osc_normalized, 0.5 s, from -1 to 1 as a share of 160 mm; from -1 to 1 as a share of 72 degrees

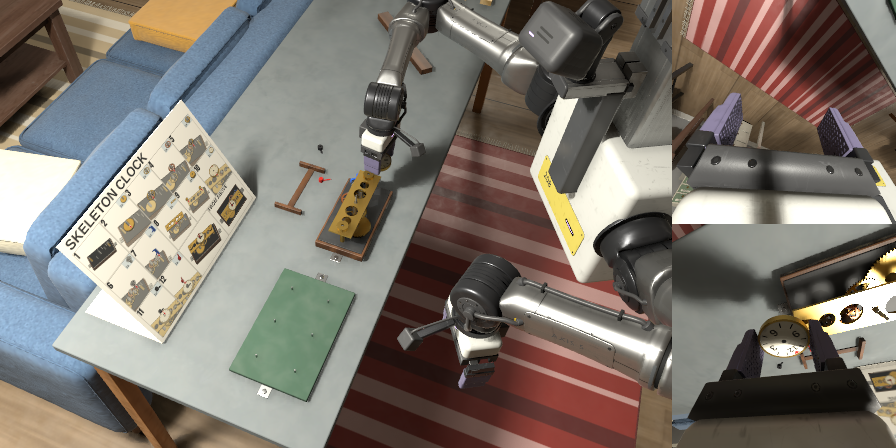R 398 -264 909, 0 1 -100, 60 80 0, 57. L 378 310 1086, 0 0 -100, 0 -100 0, 94. Base. Camera 629 693 1946, -8 -60 -80, -99 13 0

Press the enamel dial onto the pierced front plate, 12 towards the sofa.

[0.366, 0.490, 0.047, 0.000, 0.000, -0.269, -0.03, 0.000, 0.000, 0.000, 0.000, 0.000, 0.000, -1.00, 0.000, 0.000, 0.000]
